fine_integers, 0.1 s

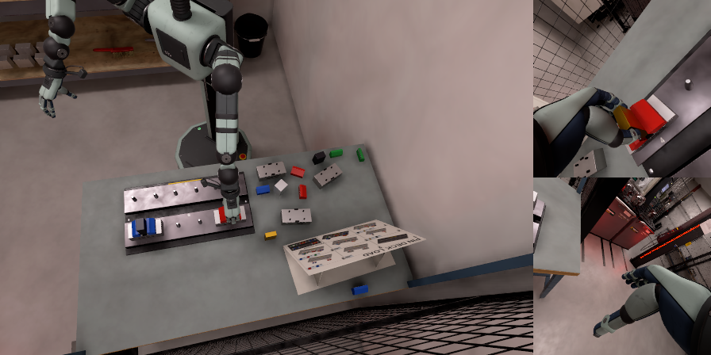R 540 -159 1177, 0 0 -100, 100 0 0, 81, tips 13 -10 103, 18 89 104, 3 90 105, -11 90 102. L 479 511 1010, -12 -14 -98, -69 -70 18, 38, tips 13 -14 104, 17 -65 105, 3 -65 106, -11 -58 103. Base. Camera 754 757 2129, -38 -17 -91, -55 83 8
54037,-15911,117729,-22206,-22201,50,8060,1253,-1034,10329,1775,8898,10428,331,8962,10528,-1055,8989,10218,47876,51114,101021,27494,-11164,-844,3835,1296,-1401,10432,1732,-6479,10538,288,-6514,10578,-1060,-5786,10255,0,0,0

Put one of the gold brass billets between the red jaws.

53892,-15836,117823,-22204,-22209,20,8060,1251,-1032,10330,1776,8896,10428,329,8961,10529,-1056,8988,10219,48069,51341,100602,27513,-11153,-915,2321,1496,-3868,9760,1730,-5002,10232,345,-5508,10373,-1063,-5839,10258,0,1,1
